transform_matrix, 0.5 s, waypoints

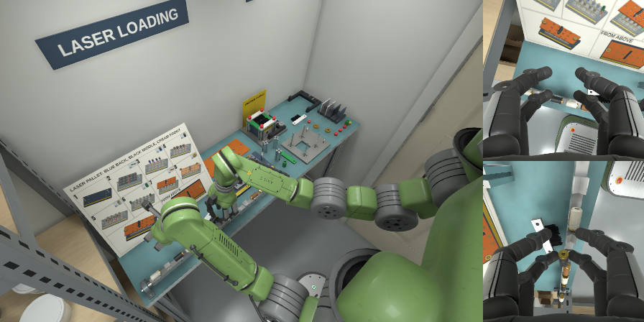R 510 176 72, 0 19 -98, -99 -14 -3, 30, tips 19 -23 146, 18 23 147, -18 14 148, -18 -15 148. L 532 359 166, 48 14 -87, 28 -96 1, 30, tips 18 23 147, 18 -23 147, -18 -23 147, -18 23 147. Base. Camera 151 381 874, 48 -40 -78, -64 -77 0
right matrix: 0.146 -0.989 0.000 0.510 -0.971 -0.143 0.190 0.176 -0.188 -0.028 -0.982 0.072; gripper: 0.030; thumb: 0.019 -0.023 0.146; index: 0.018 0.023 0.147; middle: -0.018 0.014 0.148; ring: -0.018 -0.015 0.148
left matrix: 0.830 0.283 0.480 0.532 0.248 -0.959 0.137 0.359 0.499 0.005 -0.866 0.166; gripper: 0.030; thumb: 0.018 0.023 0.147; index: 0.018 -0.023 0.147; middle: -0.018 -0.023 0.147; ring: -0.018 0.023 0.147
base: 0.000 0.000 0.000

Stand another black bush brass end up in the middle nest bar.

right matrix: 0.414 -0.889 0.197 0.558 -0.846 -0.455 -0.277 0.084 0.335 -0.052 -0.941 0.082; middle: -0.018 0.008 0.146; ring: -0.018 -0.009 0.146
left matrix: 0.830 0.283 0.480 0.532 0.248 -0.959 0.138 0.359 0.499 0.005 -0.867 0.166
